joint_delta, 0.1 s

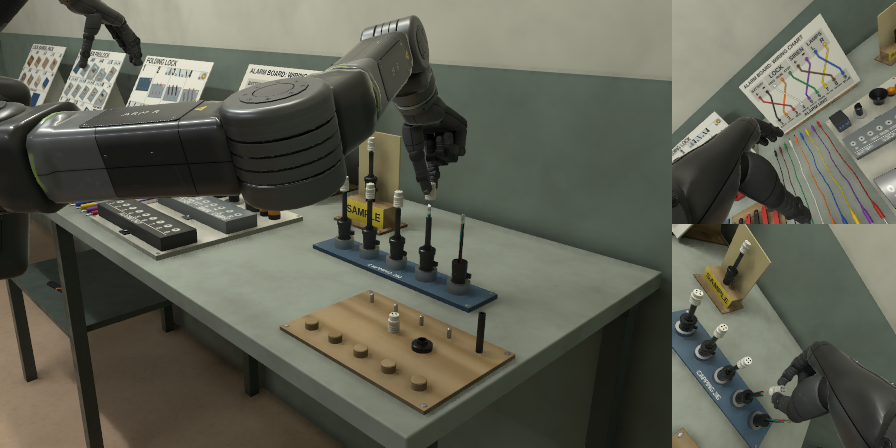R joints 113 65 -91 92 82 -66 10, 585 -373 961, 5 -14 -99, 96 29 1, 3, tips 15 34 124, 16 59 125, 7 45 62, -10 42 56, -22 42 51. L joints 113 71 -57 109 87 -103 35, 439 361 1104, 0 0 -100, -100 0 0, 96, tips 15 12 123, 21 -106 124, 4 -106 125, -13 -107 122, -28 -104 102. Torso joints 184. Base. Camera -113 -926 1197, 64 70 -32, 74 -68 0

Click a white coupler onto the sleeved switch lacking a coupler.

R497499500499499503500497t501510497i502491497m500500500r500500500l501500500 B500500500
